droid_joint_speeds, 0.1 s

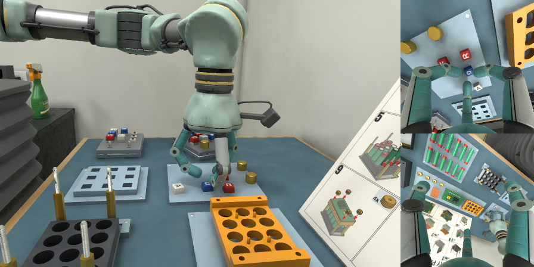R joints 121 53 -89 106 -119 140 93, 419 -293 1076, 0 0 -100, 0 100 0, 142, tips 0 -82 147, 71 41 147, -71 41 147. L joints 87 6 -90 74 -127 108 -47, 539 -27 825, 0 0 -100, 14 -99 0, 25, tips 0 20 132, 18 -10 132, -17 -10 132. Torso joints 265. Camera 456 -429 1025, 15 95 -28, 99 -15 4

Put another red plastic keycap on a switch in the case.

[0.00, 0.00, 0.00, 0.00, 0.00, 0.00, 0.00, 0.00, 0.000, 0.000, 0.000, 0.000, 0.000, 0.000, 0.000, 0.000, 0.000, -0.04, 0.05, 0.14, -0.09, -0.15, 0.15, 1.12, 0.83, 0.000, 0.000, 0.000, 0.000, 0.000, 0.000, 0.000, 0.000, 0.000, 0.000]
